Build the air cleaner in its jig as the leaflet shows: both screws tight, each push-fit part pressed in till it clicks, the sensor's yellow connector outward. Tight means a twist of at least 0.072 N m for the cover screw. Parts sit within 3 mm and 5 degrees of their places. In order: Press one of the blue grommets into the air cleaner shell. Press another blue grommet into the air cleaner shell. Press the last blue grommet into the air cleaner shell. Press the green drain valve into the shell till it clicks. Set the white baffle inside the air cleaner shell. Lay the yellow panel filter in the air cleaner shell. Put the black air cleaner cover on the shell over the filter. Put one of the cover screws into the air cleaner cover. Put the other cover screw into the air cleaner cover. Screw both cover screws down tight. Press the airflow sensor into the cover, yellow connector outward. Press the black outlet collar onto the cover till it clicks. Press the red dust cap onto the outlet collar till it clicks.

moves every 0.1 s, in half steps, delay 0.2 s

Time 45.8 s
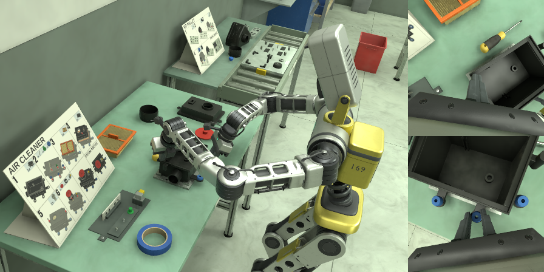C534 R532762588462592492480500598022e592723652 L486749571482591538592501540000e541707495

hold
hold
hold
R500500500502500500514
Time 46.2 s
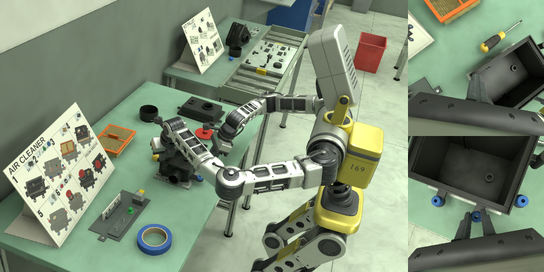C534 R532762588463593492480500598022e592723651 L486749571483591538592501540000e541707495

hold
hold
hold
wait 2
R502490502 L500506498
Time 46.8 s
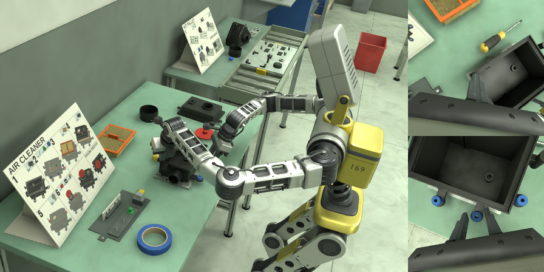C534 R532762588463593493480499598036e592722651 L486749571483591538592501540000e541707495

R507478507500502500500 L502492498
R515464528500508500500 L502464491500498498500
R524456550498512500500 L501440485500494500510
R530454572500516500500 L493458465500482500508
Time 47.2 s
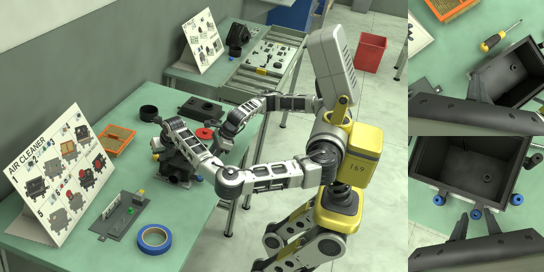C534 R533759590463593494481499598036e592721652 L486747570484591537592500540000e541707495

R531454586500520500500 L483490444500470500503
R531454590500522500500 L479508431500464500500
R532454592500522500500 L481512430500464500505
R532454592500524500500 L481514432500464500500
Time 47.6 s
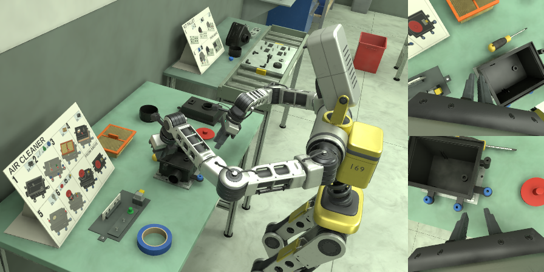C534 R539748606462592498494500600036e598717663 L484740561478591534584500554009e542703490

R530454592500524500503 L481514430500464502505
R532454592502522500500 L481514430500464502500
R532454592502522500500 L481516430500464500505
R532454592500522502500 L481514430500464500500
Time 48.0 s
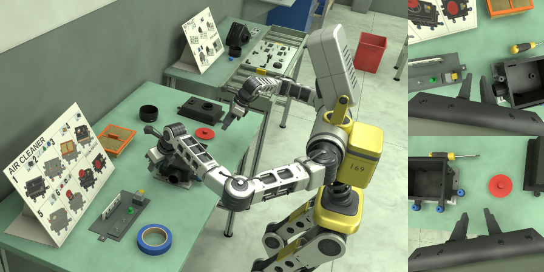C534 R547738626461592504511500599039e609713675 L480743546469591527566500575019e546704481

R532454592500522502500 L481514430500462500504
R532454592502522500500 L481514432500462500500e515492475
R530454590500522500500 L481518434500464500503e511496482
R528458584500520500500 L480522441500464502500e506502489
